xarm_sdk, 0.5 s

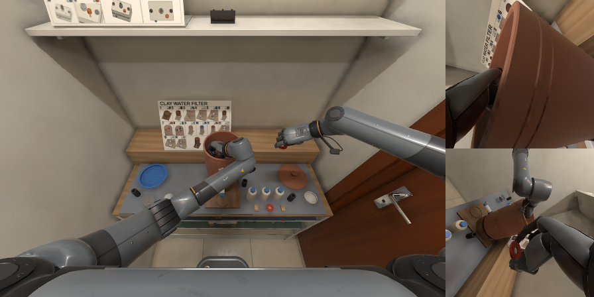R 565 -263 385, 43 13 -89, -9 99 9, 23, tips 17 17 123, 26 70 125, 6 44 69, -13 41 61. L 565 45 280, -11 44 -89, -90 -42 -9, 28, tips 17 -16 124, 26 -76 125, 6 -44 74, -13 -40 66. Base. Head 0 50. Camera 127 0 876, 64 0 -77, 0 -100 0
right.set_servo_cartesian([565.1, -263.0, 384.6, 174.0, 26.2, -177.3])
right.set_gripper_position(202)
right.move_thumb(16.9, 17.4, 123.4)
right.move_index(25.6, 69.6, 124.8)
right.move_middle(5.6, 43.9, 69.1)
right.move_ring(-13.3, 41.2, 61.0)
left.set_servo_cartesian([565.5, 45.2, 279.5, -174.1, 26.5, -62.6])
left.set_gripper_position(244)
left.move_thumb(16.6, -16.0, 123.8)
left.move_index(26.2, -76.4, 125.4)
left.move_middle(5.6, -43.7, 74.1)
left.move_ring(-13.1, -40.0, 65.8)
base.move(0.0, 0.0, 0.0)
head.move(0.0, 50.0)

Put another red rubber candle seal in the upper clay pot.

right.set_gripper_position(70)
right.move_thumb(17.2, 23.8, 123.1)
right.move_index(24.6, 64.4, 123.7)
right.move_middle(5.6, 43.9, 69.2)
right.move_ring(-13.2, 41.3, 60.9)
left.set_servo_cartesian([565.9, 44.6, 307.3, -174.1, 26.5, -62.6])
left.set_gripper_position(242)
left.move_thumb(16.8, -16.2, 123.8)
left.move_index(25.7, -76.5, 125.4)
left.move_middle(5.6, -43.8, 74.4)
left.move_ring(-13.2, -40.4, 66.9)
head.move(0.2, 50.0)
